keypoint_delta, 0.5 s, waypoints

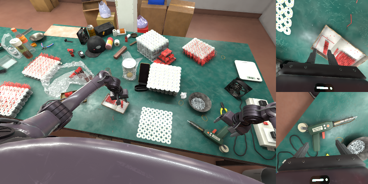R 490 709 200, 0 100 0, -65 0 76, 93. L -108 780 409, 13 99 1, -99 13 -9, 36. Base. Head 12 58. Camera 1566, 0 85 53, 100 0 0

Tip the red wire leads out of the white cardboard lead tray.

R500500500 L504500505469494497470509495 B500500500 E500500
